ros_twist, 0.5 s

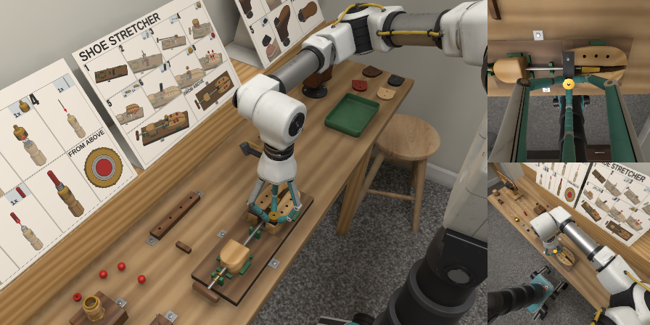R 374 -17 69, 0 0 -100, -58 -82 0, 18, tips 0 -15 199, 13 7 199, -14 9 199. Base. Camera 125 551 835, 36 -62 -69, -87 -50 0

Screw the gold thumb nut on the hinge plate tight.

twist: {linear: {x: 0.001, y: 0.001, z: 0.001}, angular: {x: -0.01, y: 0.00, z: -2.09}}
gripper: {position: 0.003}
thumb: {thumb_x: 0.000, thumb_y: 0.000, thumb_z: 0.000}
index: {index_x: 0.000, index_y: 0.000, index_z: 0.000}
middle: {middle_x: 0.000, middle_y: 0.000, middle_z: 0.000}
cmd_vel: {linear: {x: 0.000, y: 0.000}, angular: {z: 0.000}}
